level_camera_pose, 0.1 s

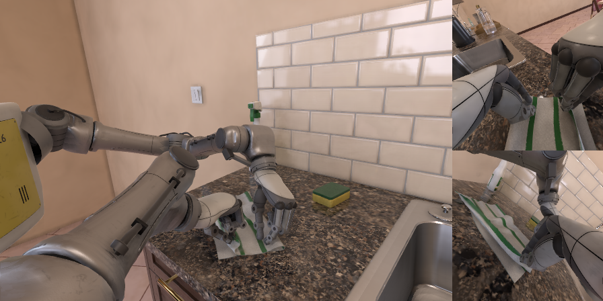R -14 336 488, 28 93 25, 70 -37 62, 0, tips 17 42 134, 18 54 134, 7 49 68, -11 46 60. L 61 352 497, -27 94 -20, -59 0 81, 0, tips 17 -39 133, 18 -61 134, 7 -47 80, -11 -43 71. Camera 1284, -2 28 96, 100 7 0
R497584372528593525570463562000t500500500i500500500m500500500r500500500 L515588374473594480441500581000t500500500i500500500m500500500r500500500

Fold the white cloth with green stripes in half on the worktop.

Rt503527488i505475487 L515588374473594480441500581005t500504501i500495501
